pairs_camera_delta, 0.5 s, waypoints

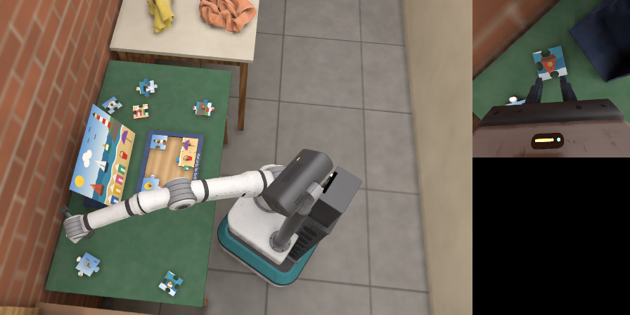R -596 284 1502, -22 21 95, 63 -71 30, 34. Base. Camera 1560, 1 -39 -92

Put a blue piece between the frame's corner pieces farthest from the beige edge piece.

position x=-28 y=-10 z=+34 rotation rx=+0.0 ry=+0.1 rz=+0.0 grip=-34 | base forward=+0 left=+0 turn_left=+0.0
